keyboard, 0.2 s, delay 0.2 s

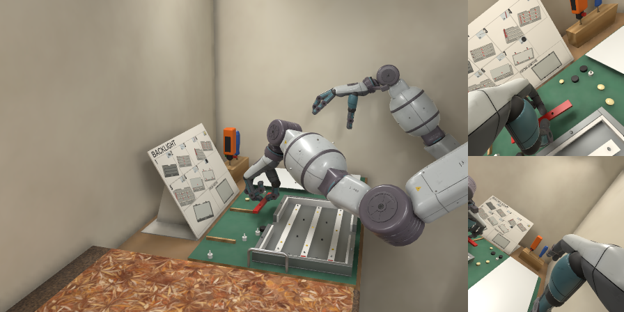R 381 326 1641, -37 93 8, -90 -38 21, 119, tips 21 -14 152, 30 130 154, 6 130 155. L 96 542 1317, 19 98 -8, 91 -20 -37, 2, tips 24 -42 133, 27 -74 135, 9 -55 78. Base. Camera 599, 0 28 96, 100 1 0

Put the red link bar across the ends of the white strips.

L> d8 r1 s30 e8 x2
